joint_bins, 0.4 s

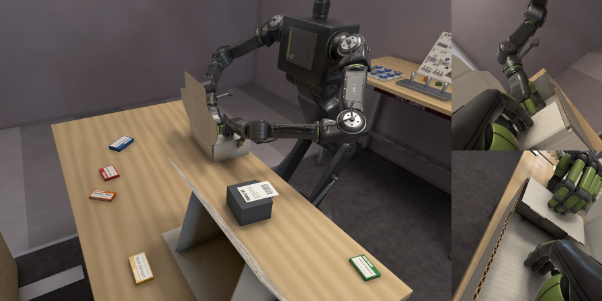R joints 48 41 -73 94 78 -48 -34, 439 -91 16, 2 1 -100, 24 97 1, 71, tips 13 2 124, 21 88 125, 4 87 125, -13 90 122, -28 91 108. L joints 43 40 -61 88 119 -51 -77, 437 55 86, 0 -47 -88, 0 88 -47, 46, tips 15 -7 125, 21 -67 125, 4 -69 125, -12 -65 122, -27 -68 109. Torso joints 472. Base. Camera 1045 998 729, -44 -72 -53, -87 50 3

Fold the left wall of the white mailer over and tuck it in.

128 128 128 128 128 128 128 180 128 128 128 128 128 128 128 128 128 128 128 128 128 128 128 152 118 103 121 95 113 159 83 128 123 128 128 134 128 128 133 128 128 133 128 128 133 128 128 128 128 128
